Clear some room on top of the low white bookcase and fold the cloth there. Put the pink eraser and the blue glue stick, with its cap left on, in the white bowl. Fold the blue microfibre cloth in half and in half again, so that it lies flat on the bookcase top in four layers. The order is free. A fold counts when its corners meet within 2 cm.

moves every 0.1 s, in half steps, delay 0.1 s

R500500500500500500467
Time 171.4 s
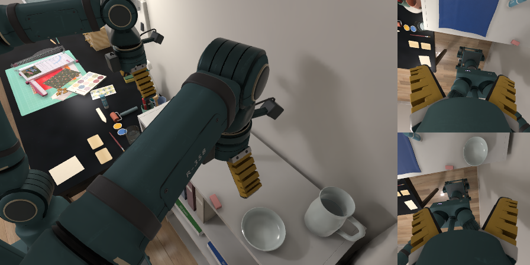C548 R510592313500600500561500421087e464562245 L457600383500600500561500421087e378563358

R501510503500494500500
R500524509500486500500
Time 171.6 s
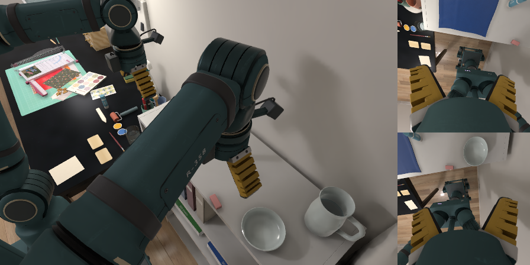C548 R510592313500600500561500421087e464562245 L457600383500600500561500421087e378563358

R500542516500476500500
R500556521500468500500
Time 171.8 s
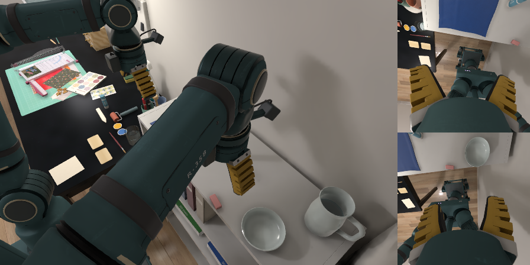C548 R510595315500600500566500425058e464563245 L457600383500600500561500421087e378563358

R501566523500464500500
R500570525500462500500
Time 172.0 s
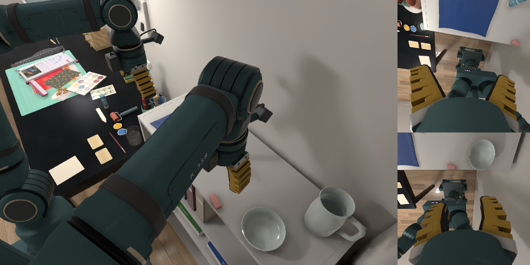C548 R510601317500600500575500433055e465563246 L457600383500600500561500421087e378563358

R500570525500460500500
R500568525500460500500
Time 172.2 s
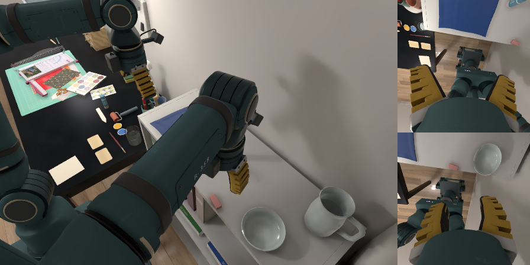C548 R510608319500600500583500444055e466563247 L457600383500600500561500421087e378563358

R500568525500460500500
R500568525502462501500
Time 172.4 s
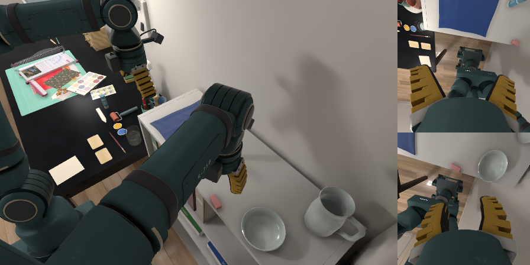C548 R510616322500600499590500457055e467563249 L457600383500600500561500421087e378563358

R501568523502460501500
R501564523501460498500
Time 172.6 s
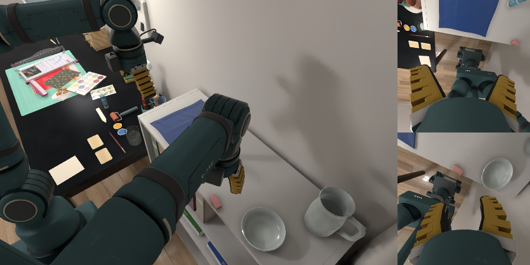C548 R510623325499600500595501470055e469563251 L457600383500600500561500421087e378563358

R500560521501460498500
R500556521500460500500
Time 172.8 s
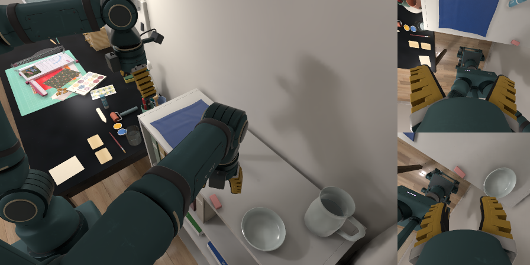C548 R510629327500600500599500484055e471564253 L457600383500600500561500421087e378563358

R501556519500460500500
R500562521500462500500
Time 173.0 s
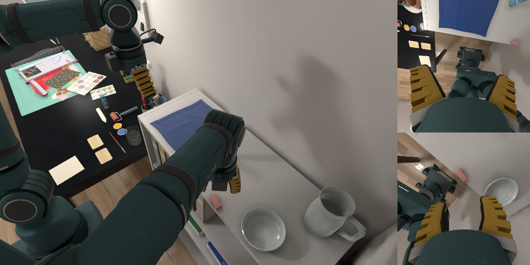C548 R510635329500600500600500498055e473565256 L457600383500600500561500421087e378563358

R500572521500460500500
R501580523500460500500
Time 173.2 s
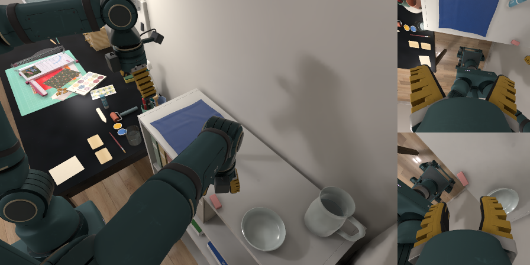C548 R510642331500600499599500512055e475566258 L457600383500600500561500421087e378563358

R502580522502462501500
R501576519503464499500
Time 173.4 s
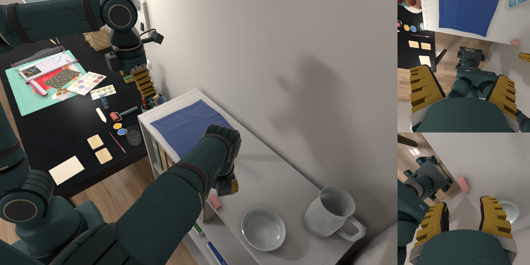C548 R510650333500600499597501526055e478567262 L457600383500600500561500421087e378563358

R498560515501468498500
R499540511500476500500
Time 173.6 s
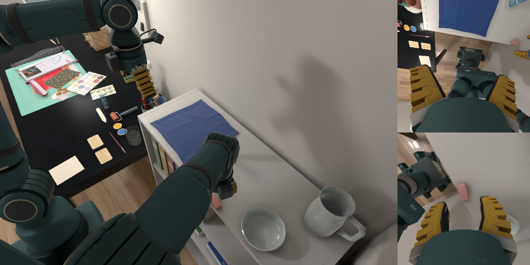C548 R510658335500600500592500538055e481569265 L458600383500600500561500421087e378563358

R499520506500486500500
R499510502
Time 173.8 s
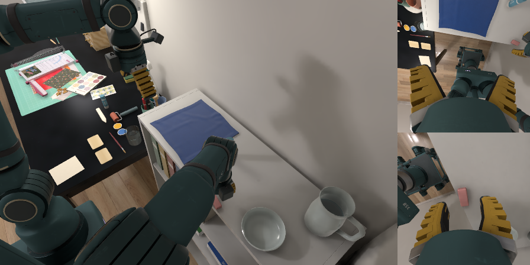C548 R510661336500600500589501545055e483571267 L457600383500600500561500421087e378563358

R500502500
hold
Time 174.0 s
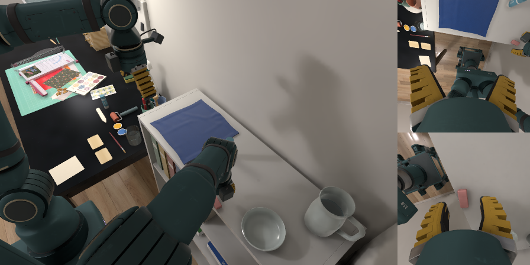C548 R510662336500600500589500546055e484571268 L457600383500600500561500421087e378563358

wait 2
R500516500
R500530500500502500500
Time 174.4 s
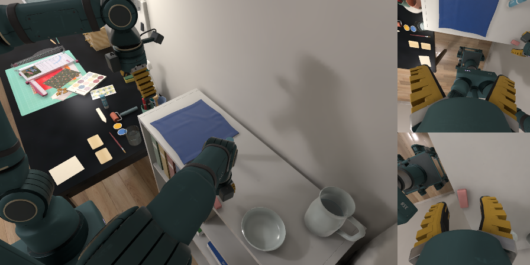C548 R510662336500600500589500546055e484571268 L457600383500600500561500421087e378563358

R500538500
R500532500
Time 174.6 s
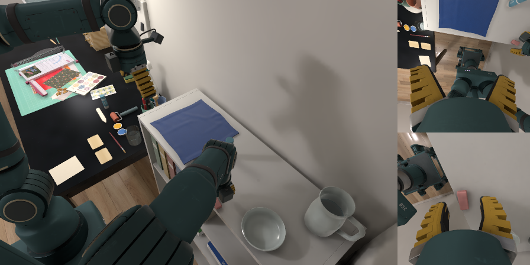C548 R510665336500600500589500546055e484572269 L457600383500600500561500421087e378563358

R498518499
R498506499
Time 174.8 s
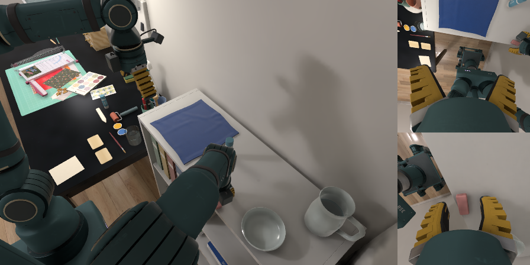C548 R510668336500600500589500546055e486573270 L458600383500600500561500421087e378563358

hold
R500500500500502500460
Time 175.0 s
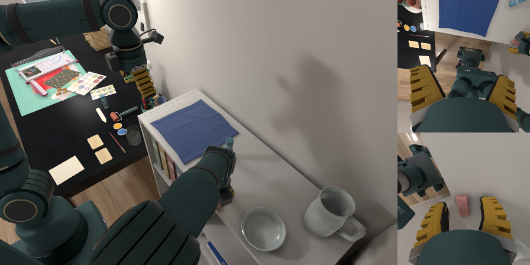C548 R510669336500600500589500545055e486573271 L457600383500600500561500421087e378563358

R500500500500502500460
R500500500500500500460
